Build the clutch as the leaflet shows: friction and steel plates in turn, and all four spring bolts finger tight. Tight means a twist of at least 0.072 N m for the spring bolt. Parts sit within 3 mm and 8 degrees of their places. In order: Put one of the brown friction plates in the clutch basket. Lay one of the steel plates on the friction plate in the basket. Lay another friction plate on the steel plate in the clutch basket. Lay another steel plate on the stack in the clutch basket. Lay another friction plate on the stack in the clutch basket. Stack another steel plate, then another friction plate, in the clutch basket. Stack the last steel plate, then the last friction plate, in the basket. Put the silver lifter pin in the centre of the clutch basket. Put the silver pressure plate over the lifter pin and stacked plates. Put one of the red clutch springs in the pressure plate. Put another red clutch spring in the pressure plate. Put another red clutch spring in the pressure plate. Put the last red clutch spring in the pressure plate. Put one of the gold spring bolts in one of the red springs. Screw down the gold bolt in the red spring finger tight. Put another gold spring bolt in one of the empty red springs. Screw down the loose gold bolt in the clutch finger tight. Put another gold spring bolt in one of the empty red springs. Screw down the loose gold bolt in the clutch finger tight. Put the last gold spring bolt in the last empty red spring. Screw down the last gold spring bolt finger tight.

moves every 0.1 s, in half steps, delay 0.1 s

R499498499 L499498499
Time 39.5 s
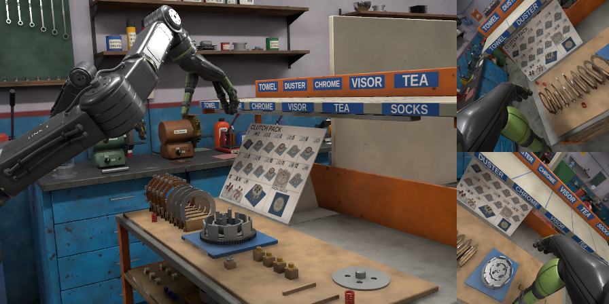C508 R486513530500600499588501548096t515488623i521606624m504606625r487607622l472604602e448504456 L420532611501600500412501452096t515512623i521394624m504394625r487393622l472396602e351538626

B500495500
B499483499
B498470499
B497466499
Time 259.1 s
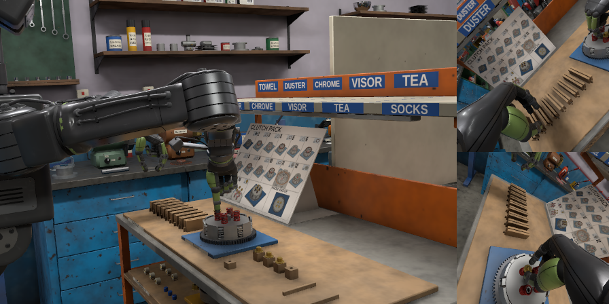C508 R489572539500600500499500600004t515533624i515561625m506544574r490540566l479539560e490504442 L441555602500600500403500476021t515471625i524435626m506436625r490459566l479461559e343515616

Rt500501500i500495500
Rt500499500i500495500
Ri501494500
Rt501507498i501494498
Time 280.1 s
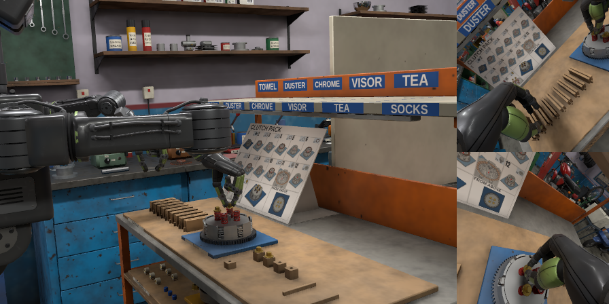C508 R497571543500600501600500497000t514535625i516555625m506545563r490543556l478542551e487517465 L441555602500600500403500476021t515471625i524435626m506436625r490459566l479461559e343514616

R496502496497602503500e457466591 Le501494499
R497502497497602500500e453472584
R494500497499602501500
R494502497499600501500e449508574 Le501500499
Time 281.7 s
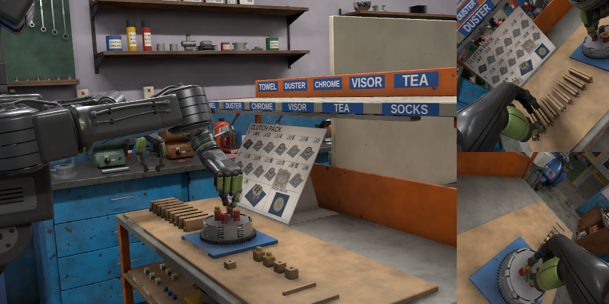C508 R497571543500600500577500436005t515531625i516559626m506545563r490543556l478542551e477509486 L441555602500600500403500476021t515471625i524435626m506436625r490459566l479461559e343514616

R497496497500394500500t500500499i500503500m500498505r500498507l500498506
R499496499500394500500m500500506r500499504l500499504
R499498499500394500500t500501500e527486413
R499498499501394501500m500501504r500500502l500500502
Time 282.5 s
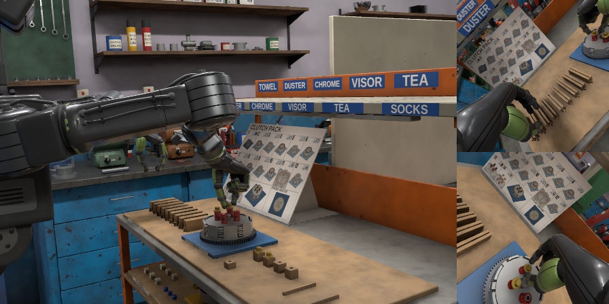C508 R497571543500600499563500578008t515530624i516563626m507544573r490541564l478540558e489504451 L441555602500600500403500476021t515471625i524435626m506436625r490459566l479461559e343514616

R500500500501428501500
R501498499500432500500r500499501l500500501
R501498499500434500500
R499498499501430501500e504562507
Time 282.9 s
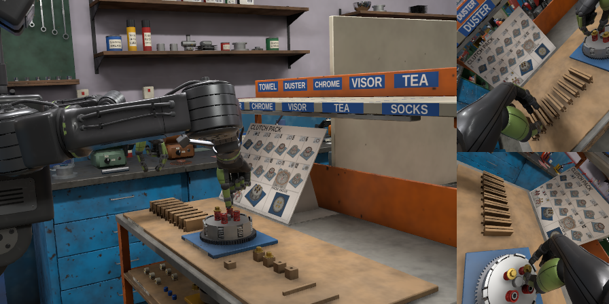C508 R497571544500600499507500600008t515530624i516563626m507544574r490540566l479539560e490510445 L441555602500600500403500476021t515471625i524435626m506436625r490459566l479461559e343514616

R499498499501426501500e501580521
R499500496500422500500
R499500496500414500500
R497498497500406500500
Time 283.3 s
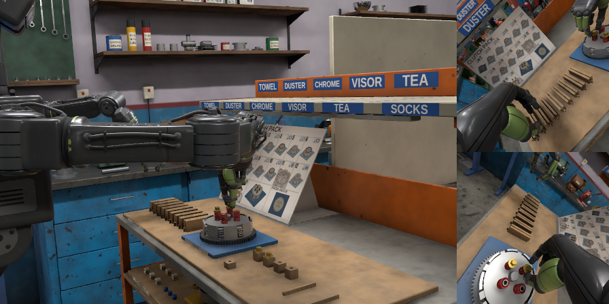C508 R497571543500600500458500591008t515530624i516563626m507544574r490540566l479539560e490521449 L441555602500600500403500476021t515471625i524435626m506436625r490459566l479461559e343514616

R496498498500400500500
R496500498501400499500
R497498497501434499500
R499498496499474499500
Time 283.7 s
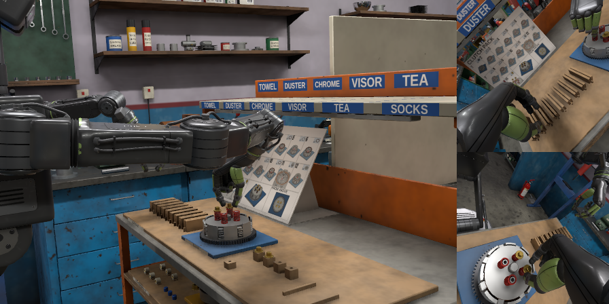C508 R496572544499600501409499541008t515530624i516563626m507544574r490540566l479539560e485524470 L441555602500600500403500476021t515471625i524435626m506436625r490459566l479461559e343514616

hold
hold
hold
hold
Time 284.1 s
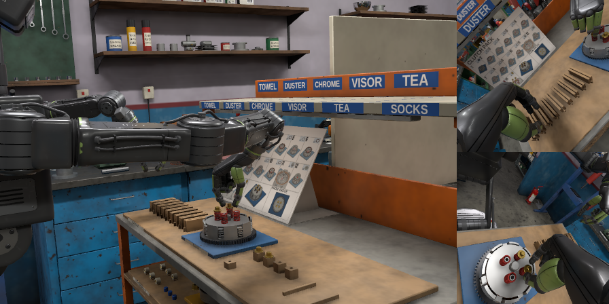C508 R496572543500600500407500536008t515530624i516563626m507544574r490540566l479539560e484523474 L441554602500600500403500476021t515471625i524435626m506436625r490459566l479461559e343514616

Rt500505500i500495500
hold
Rt500505500i500494500
Rt501505500i501494500
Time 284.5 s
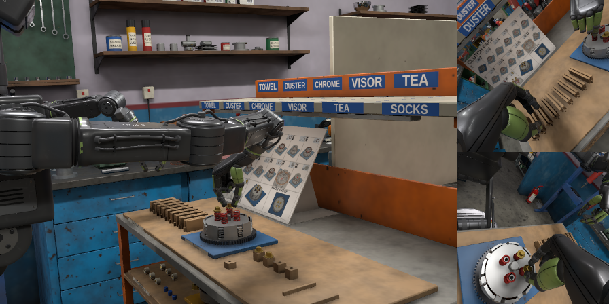C508 R496572544500600500407500536002t515534625i516558626m507544574r490540566l479539560e483523474 L441555602500600500403500476021t515471625i524435626m506436625r490459566l479461559e343514616

Rt500501500i500497500
R497498497t501507497i501493497m500500499r500500499l500500499
Rt501511496i502490496m500500497r500500497l500500497
Rt502514496i502489496
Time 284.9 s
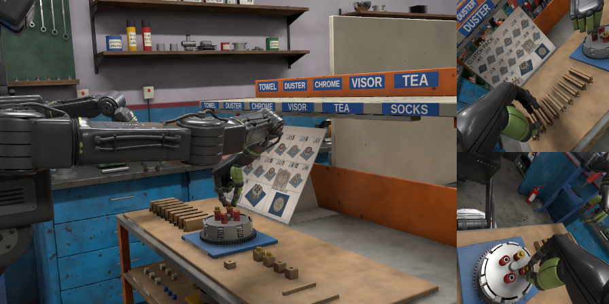C508 R496572544500600500407500536000t515535624i516556625m507544573r490540565l478540558e483523474 L441555602500600500403500476021t515471625i524435626m506436625r490459566l479461559e343514616

Rt502514496i502488496m500500497r500500497l501500497
Rt502515496i502487496m500500497r500500497
R499498496500512500500t502516495i502486495m500500497r500500497l501501498
R500500497500540500500t502517494i502485494m500500497r500500497l500500498
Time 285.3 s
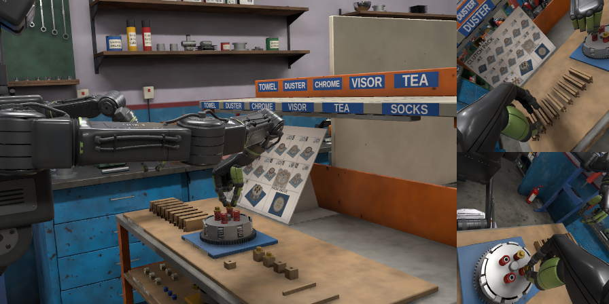C508 R496571544500600500407500537000t514535625i516555626m507544570r490540562l479540556e483523474 L441555602500600500403500476021t515471625i524435626m506436625r490459566l479461559e343514616

R500500497500568500500t503518493i503484493m500500497l500500498e527504421
R502500496501588499500t503519493i503484493m500500497r500501498l500500498
R502500496501594499500
R500500497500592500500m500500497r499501498l500501498e513482427
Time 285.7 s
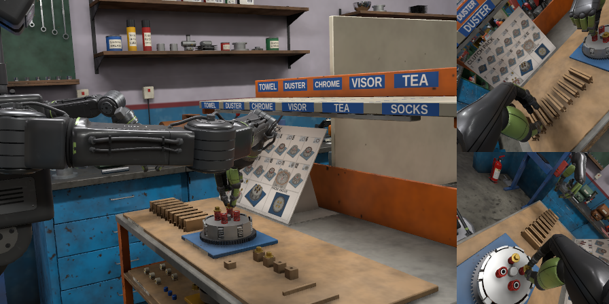C508 R497571544500600500447501585000t514536624i516555625m507544566r491541559l479540553e489524454 L441555602500600500403500476021t515471625i524435626m506436625r490459566l479461559e343514616

R500500497500586500500e508462445
R500500497503578500500
R500500497503572500500m500501499r500501499l500501499
R500500497500570500500e499452493
